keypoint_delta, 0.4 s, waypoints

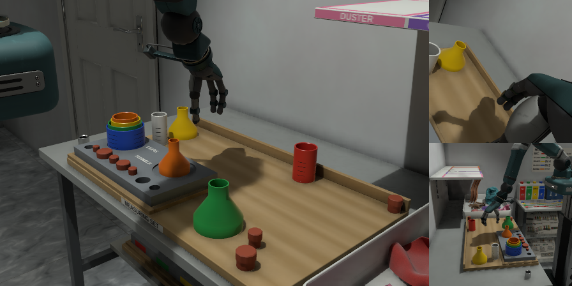R -17 323 1008, 0 100 0, 51 1 86, 69, tips 15 5 125, 21 88 126, 4 89 126. Base. Camera 477, 0 37 93, 100 -1 0

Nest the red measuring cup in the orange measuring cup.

R657517455479500511521501489t500500500i500500500m500500500 B500500500
